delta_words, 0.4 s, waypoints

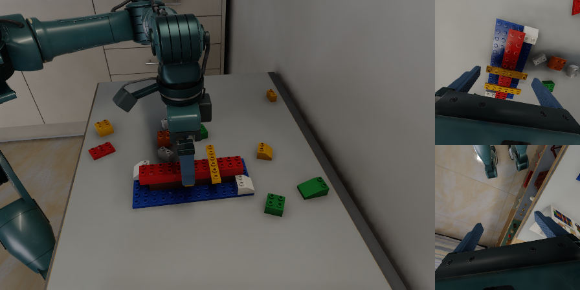R -390 178 102, 0 100 0, 73 0 68, 110. L -51 376 404, 0 100 0, -15 0 99, 110. Base. Camera 463, 1 66 75, 100 -2 0

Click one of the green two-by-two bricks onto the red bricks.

L up 15 B500500500
